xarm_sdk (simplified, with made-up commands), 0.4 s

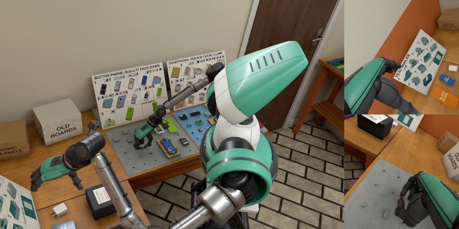R 355 -318 855, -9 15 -98, 87 49 0, 1, tips 17 34 106, 18 57 108, 6 44 67, -10 41 60, -22 41 54. L 530 276 1293, 0 0 -100, -100 0 0, 96, tips 15 12 123, 21 -106 124, 4 -106 125, -13 -107 122, -28 -104 102. Base. Camera 237 854 2098, 0 -76 -64, -99 -9 11
right.set_servo_cartesian([355.1, -318.1, 855.2, -179.8, -10.3, 119.4])
right.set_gripper_position(12)
right.move_thumb(17.5, 34.4, 106.0)
right.move_index(18.4, 57.3, 107.7)
right.move_middle(6.2, 44.2, 67.3)
right.move_ring(-10.1, 41.1, 60.0)
right.move_little(-21.8, 40.7, 54.0)
left.set_servo_cartesian([530.1, 276.4, 1292.9, 180.0, 0.0, -90.0])
left.set_gripper_position(850)
left.move_thumb(15.1, 12.0, 123.1)
left.move_index(21.1, -105.7, 124.2)
left.move_middle(4.0, -106.2, 125.3)
left.move_ring(-12.5, -106.9, 121.5)
left.move_little(-28.1, -104.4, 102.2)
base.move(0.0, 0.0, 0.0)

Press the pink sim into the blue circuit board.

right.set_servo_cartesian([321.8, -326.6, 856.6, -179.8, -10.4, 119.4])
right.set_gripper_position(0)
right.move_thumb(17.7, 37.4, 104.8)
right.move_index(18.6, 54.8, 106.5)
right.move_middle(6.2, 44.3, 67.5)
right.move_ring(-10.3, 41.1, 60.2)
right.move_little(-21.3, 40.4, 54.4)
base.move(0.0, 0.2, 0.0)
